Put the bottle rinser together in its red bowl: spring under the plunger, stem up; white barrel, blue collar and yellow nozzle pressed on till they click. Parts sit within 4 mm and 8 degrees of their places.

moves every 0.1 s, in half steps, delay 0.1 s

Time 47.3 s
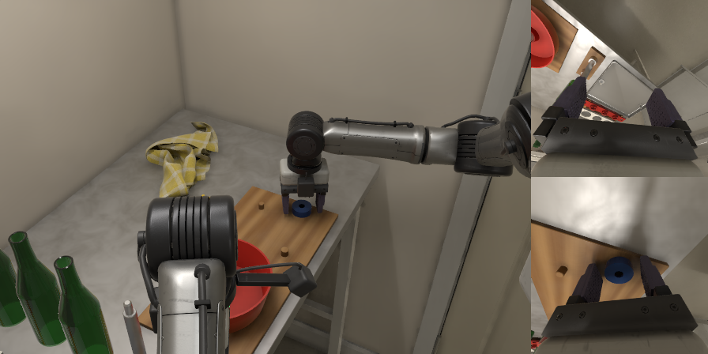C538 R523687468499600501600501504060e604638451 L488628335500600500502500400094e500605259

R502500499500500500460
R500500500500500500460
R500500500500500500460
R500500500500500500460
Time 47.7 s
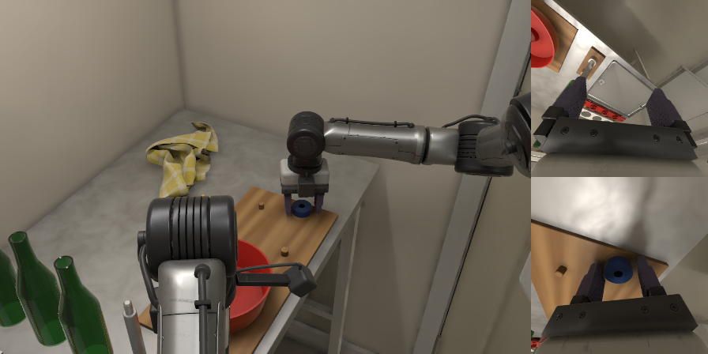C538 R524687468499600501600501504043e604638451 L488628335500600501502500400094e500605259

R500500500500500500460
R500498500
R500490500
R499478498
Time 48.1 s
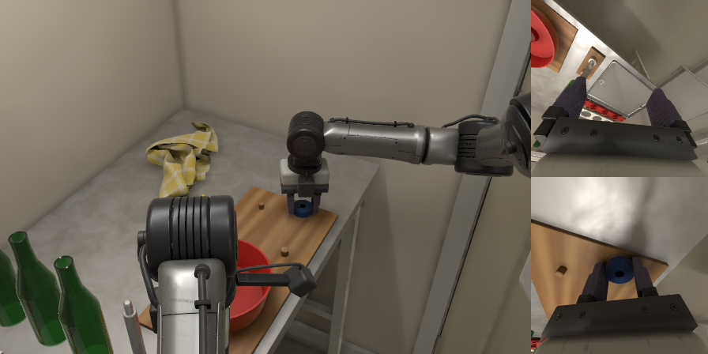C538 R524687467499600501600501504040e604638451 L488628335500600500502500400094e500605259

R499464498
R498454501e500492506
R498462501
R500476500
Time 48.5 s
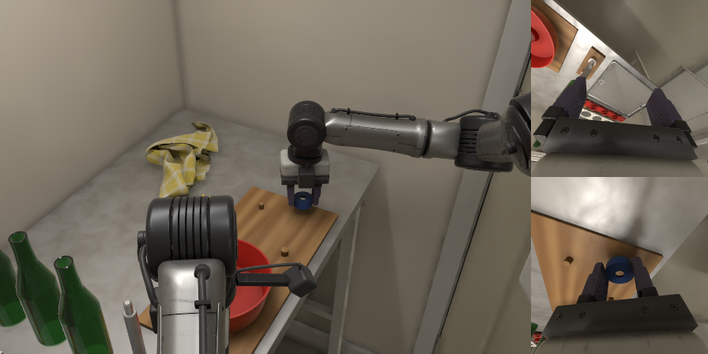C538 R523679467499600501600501504040e604636452 L488627335500600501502501400094e500605259

R500488500
hold
hold
hold
